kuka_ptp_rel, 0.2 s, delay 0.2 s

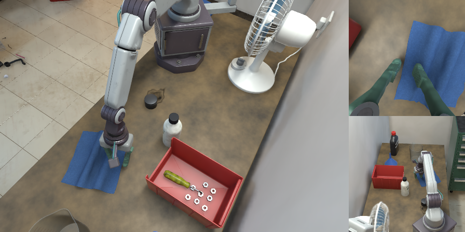R joints 36 72 69 6 25 -17, 465 -319 35, 22 -10 -97, -40 -91 0, 26. Camera 725 -245 723, -48 17 -86, 23 97 7

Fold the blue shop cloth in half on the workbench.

PTP_REL {A1 0.10, A2 1.08, A3 -0.84, A4 1.14, A5 -0.26, A6 -1.07}
